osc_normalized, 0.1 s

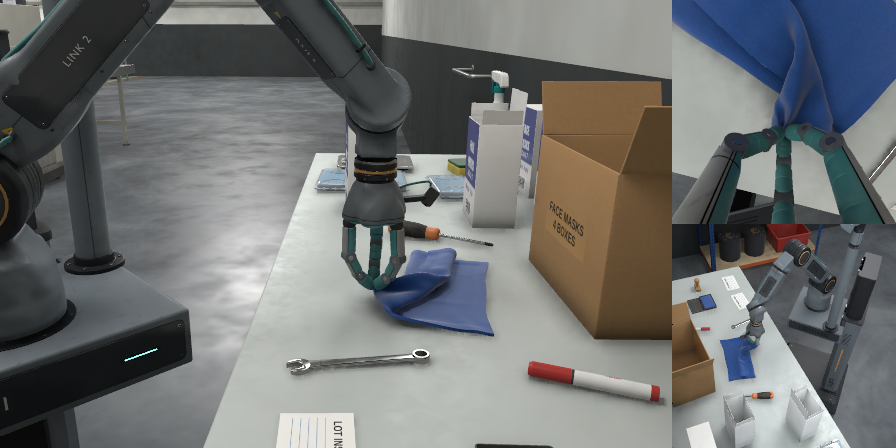R 283 436 36, 0 0 -100, 62 -79 0, 1, tips 0 -8 146, 9 5 146, -6 3 147. Camera 850 -160 380, -70 65 -30, 68 74 0

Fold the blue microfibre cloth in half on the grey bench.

[0.000, 0.000, -0.013, 0.000, 0.000, 0.000, 0.68, 0.000, 0.000, 0.000, 0.000, 0.000, 0.000, 0.000, 0.000, 0.000]
